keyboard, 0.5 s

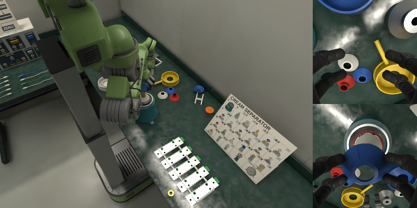R -98 870 859, 0 100 0, -96 0 27, 56, tips 19 -36 136, 18 37 136, -18 36 137, -18 -37 136. L -61 988 1100, 0 100 0, 10 0 99, 57, tips 18 36 137, 18 -37 137, -18 -37 137, -18 37 137. Base. Camera 1919, -2 77 64, 100 2 0

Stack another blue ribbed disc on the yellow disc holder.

R> a6 f14 w2 x15
